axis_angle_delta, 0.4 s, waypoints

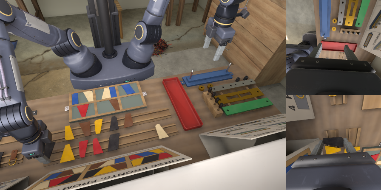R 517 -303 42, 0 0 -100, -100 0 0, 68. L 339 390 232, 0 0 -100, 100 0 0, 75. Camera 847 -46 674, -61 18 -77, 26 97 2

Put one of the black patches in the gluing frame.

right position: -9.8 11.4 0.4; rotation: 0.20 -0.32 0.92 0.1; gripper: 6.5
